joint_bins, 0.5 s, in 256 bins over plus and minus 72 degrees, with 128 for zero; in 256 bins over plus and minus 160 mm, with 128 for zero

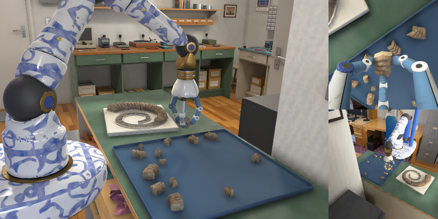R joints -42 35 -38 100 27 54 59, 531 137 86, 0 0 -100, 42 -91 0, 34, tips 0 -25 146, 24 13 147, -19 12 146. Torso joints 531. Base. Camera 85 -689 441, 39 86 -32, 91 -40 2

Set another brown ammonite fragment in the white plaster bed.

97 132 118 125 134 132 184 34 129 129 128 128 128 128 127 128 128 127 128 128 128
